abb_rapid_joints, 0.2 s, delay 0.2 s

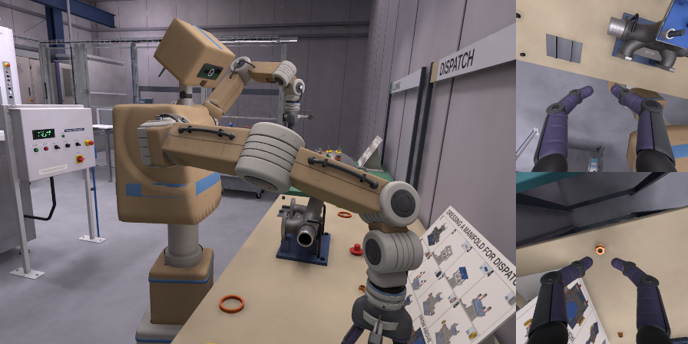R joints 97 45 -127 55 -66 22 -45, 441 -509 72, -1 0 -100, -85 52 1, 28, tips 0 -22 145, 0 22 146. L joints 151 30 -137 98 -75 48 -127, 376 319 353, 0 0 -100, 0 -100 0, 26, tips 0 22 146, 0 -21 147. Torso joints 567. Base. Camera 221 -953 523, 2 98 -22, 100 -1 4
T_ROB_R: MoveAbsJ [97.2,44.9,-126.5,54.9,-66.1,21.9,-45.4], vmax, fine, tool0;
T_ROB_R: g_MoveTo 27.5;
T_ROB_R: Set_thumb [0.0,-22.1,145.4];
T_ROB_R: Set_index [0.0,22.0,146.4];
T_ROB_L: MoveAbsJ [151.3,29.5,-137.0,98.5,-75.0,47.7,-126.6], vmax, fine, tool0;
T_ROB_L: g_MoveTo 26.1;
T_ROB_L: Set_thumb [0.0,21.8,146.0];
T_ROB_L: Set_index [0.0,-21.0,146.7];
Set_torso [567.5];
Set_base [0.0,0.0,0.0];

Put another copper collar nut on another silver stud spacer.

T_ROB_R: MoveAbsJ [95.7,44.6,-125.4,52.7,-65.7,21.6,-48.4], vmax, fine, tool0;
T_ROB_R: g_MoveTo 27.3;
T_ROB_R: Set_thumb [0.0,-22.2,145.3];
T_ROB_R: Set_index [0.0,22.1,146.3];
T_ROB_L: MoveAbsJ [151.1,29.7,-136.8,98.6,-75.0,47.5,-126.5], vmax, fine, tool0;
T_ROB_L: g_MoveTo 26.4;
T_ROB_L: Set_thumb [0.0,21.6,146.1];
T_ROB_L: Set_index [0.0,-20.7,146.7];
Set_torso [568.6];
Set_base [0.1,-0.2,0.0];
